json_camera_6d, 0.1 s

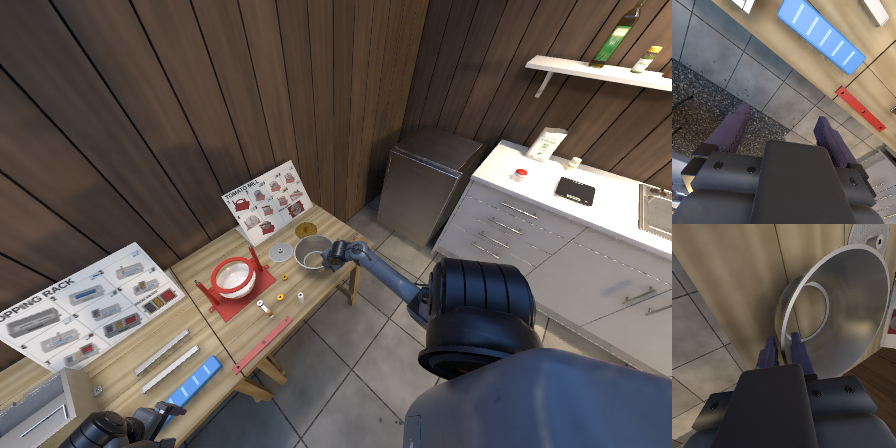R -41 183 1018, -28 38 88, -61 -78 14, 22. L -409 506 529, 0 67 74, 28 -71 64, 94. Base. Head -74 48. Camera 1757, 0 -67 -74
{"right": {"position": [-0.041, 0.183, 1.018], "rotation": [-0.740, 0.500, -0.449, -0.612, -0.778, 0.142], "gripper": 0.022}, "left": {"position": [-0.409, 0.506, 0.529], "rotation": [-0.961, -0.207, 0.186, 0.278, -0.713, 0.643], "gripper": 0.094}, "base": [0.000, 0.000, 0.000], "head": [-1.289, 0.837]}

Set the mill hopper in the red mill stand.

{"right": {"position": [-0.044, 0.187, 1.027], "rotation": [-0.739, 0.501, -0.450, -0.613, -0.778, 0.140], "gripper": 0.019}, "left": {"position": [-0.409, 0.506, 0.529], "rotation": [-0.961, -0.206, 0.186, 0.278, -0.714, 0.643], "gripper": 0.094}, "base": [0.000, 0.000, 0.000], "head": [-1.287, 0.838]}
